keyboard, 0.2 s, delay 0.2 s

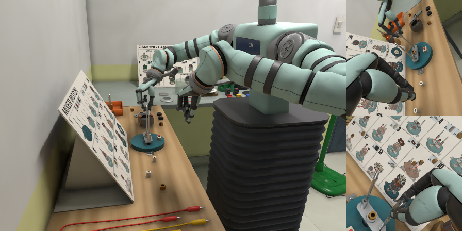R -87 319 885, 13 96 -27, -84 -4 -54, 1, tips 13 30 105, 13 50 105, 5 37 56. L 50 265 663, 0 100 0, 65 0 -76, 0, tips 11 -35 105, 14 -43 106, 5 -37 60. Base. Camera 452, 1 36 93, 100 -4 0

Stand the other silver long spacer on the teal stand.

R> d1 f27 w1 x1
